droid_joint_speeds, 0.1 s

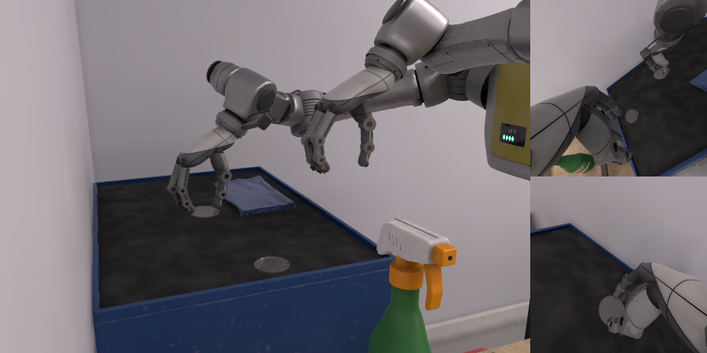R joints 60 44 -37 84 -134 80 -141, 746 -176 52, 2 1 -100, 100 0 2, 38, tips 14 22 134, 24 74 135, 6 77 135, -11 73 131. L joints 92 47 -74 131 63 -94 103, 560 23 162, 0 0 -100, -100 0 0, 62, tips 12 -12 134, 24 -91 136, 7 -90 136, -11 -91 132. Torso joints 737. Camera 912 672 330, -32 -91 -26, -94 33 -2

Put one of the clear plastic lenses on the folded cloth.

[-0.06, 0.13, 0.04, 0.14, 0.07, 0.02, 0.01, 0.78, 0.000, 0.000, 0.000, 0.000, 0.000, 0.000, 0.000, 0.000, 0.000, 0.000, 0.000, 0.000, 0.00, 0.00, 0.00, 0.00, 0.00, 0.00, 0.00, 0.40, 0.000, 0.000, 0.000, 0.000, 0.000, 0.000, 0.000, 0.000, 0.000, 0.000, 0.000, 0.000, 0.000]
